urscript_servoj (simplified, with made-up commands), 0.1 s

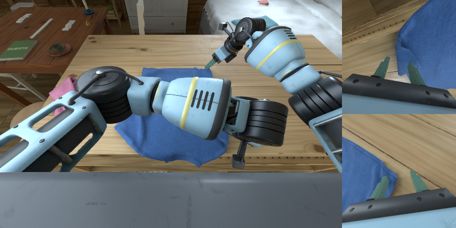R joints 100 23 -58 51 -108 72 -24, 738 -198 861, 33 33 -88, 71 -71 0, 60. L joints 109 -16 -92 93 58 -89 77, 378 -199 859, 34 -15 -93, 51 86 5, 50. Torso joints 378. Base. Head 0 58. Camera 194 0 1265, 53 0 -85, 0 -100 0
right: servoj([1.7504, 0.3934, -1.0074, 0.8940, -1.8880, 1.2496, -0.4254])
right: rq_move(117)
left: servoj([1.8945, -0.2758, -1.6060, 1.6176, 1.0110, -1.5598, 1.3476])
left: rq_move(140)
set_torso([0.378])
set_base([0.000, 0.000, 0.0000])
set_head([0.0018, 1.0126])

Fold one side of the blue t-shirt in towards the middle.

right: servoj([1.7459, 0.3937, -1.0079, 0.8963, -1.8890, 1.2453, -0.4248])
left: servoj([1.8917, -0.2750, -1.6082, 1.6154, 1.0091, -1.5568, 1.3452])
